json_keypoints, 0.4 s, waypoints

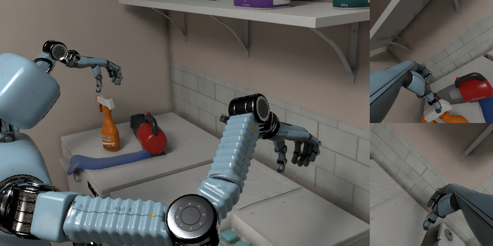R 702 -220 211, 0 0 -100, 99 17 0, 46, tips 16 58 128, 25 120 127, 6 120 127, -11 121 122, -27 124 106. L 501 590 283, 12 2 -99, -97 -22 -12, 70, tips 16 -46 128, 25 -132 127, 7 -132 127, -11 -133 122, -28 -135 106. Camera 22 -982 695, 43 84 -34, 88 -47 -6
{"right": {"points": [701.6, -219.6, 331.0, 669.1, -225.4, 211.0, 734.2, -214.2, 211.0], "thumb": [16.1, 57.8, 127.7], "index": [24.8, 120.5, 127.2], "middle": [6.4, 120.4, 127.1], "ring": [-11.2, 121.4, 122.4], "little": [-27.3, 124.2, 106.3]}, "left": {"points": [485.9, 587.4, 401.7, 457.1, 579.9, 277.0, 544.3, 599.7, 288.2], "thumb": [16.0, -45.7, 128.1], "index": [24.9, -132.5, 127.2], "middle": [6.7, -132.1, 127.3], "ring": [-11.2, -132.8, 122.2], "little": [-27.8, -135.3, 106.3]}}

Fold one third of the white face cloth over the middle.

{"right": {"points": [701.7, -209.9, 327.7, 674.5, -214.7, 207.8, 729.0, -205.4, 207.7], "thumb": [16.1, 61.8, 126.7], "index": [24.8, 115.5, 127.2], "middle": [6.4, 115.4, 127.1], "ring": [-11.2, 116.4, 122.4], "little": [-27.3, 119.2, 106.3]}, "left": {"points": [491.4, 567.7, 400.1, 474.9, 563.4, 277.4, 535.3, 575.9, 284.5], "thumb": [16.0, -59.0, 126.9], "index": [24.9, -117.4, 127.3], "middle": [6.7, -117.2, 127.4], "ring": [-11.2, -117.8, 122.2], "little": [-27.8, -120.9, 106.6]}}
